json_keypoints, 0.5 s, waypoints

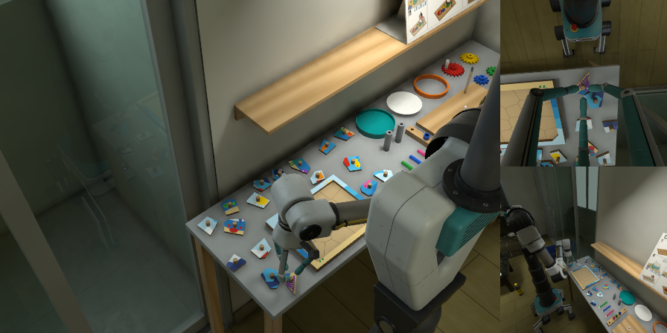R 330 -17 50, 0 0 -100, 57 82 0, 22, tips 0 -17 200, 15 8 200, -15 8 200. Base. Camera -224 515 1262, 54 -41 -73, -64 -77 -4
{"arm": {"points": [330.3, -17.4, 170.1, 318.1, -34.3, 50.1, 342.0, 0.0, 50.1], "thumb": [0.0, -17.0, 199.6], "index": [15.2, 8.3, 199.5], "middle": [-15.3, 8.4, 199.6]}, "base": [0.0, 0.0, 0.000]}

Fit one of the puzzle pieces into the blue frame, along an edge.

{"arm": {"points": [331.7, -18.2, 148.1, 321.8, -34.8, 28.2, 341.4, -2.0, 28.1], "thumb": [0.0, -14.0, 199.6], "index": [12.2, 7.3, 199.5], "middle": [-12.3, 7.4, 199.6]}, "base": [0.0, 0.4, 0.000]}
